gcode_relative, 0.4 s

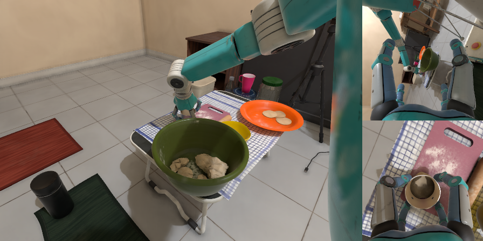R 562 -533 304, 17 -39 -90, -91 28 -29, 62, tips 0 -37 123, 38 0 123, 0 38 123, -38 0 123. L 330 90 553, -32 -93 -18, -85 36 -37, 126, tips 0 73 123, 73 0 123, 0 -73 123, -73 0 123. Head -46 34. Camera 145 -63 697, 58 -59 -56, -72 -70 0

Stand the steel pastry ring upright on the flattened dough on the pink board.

T1 G91 G1 X0.0 Y0.0 Z0.0 A0.0 B0.0 C0.0 S70.9
T1 M100 (thumb) 0.0 -6.4 0.2
T1 M100 (index) 7.5 0.0 0.3
T1 M100 (middle) 0.0 7.5 0.2
T1 M100 (ring) -7.4 0.0 0.1
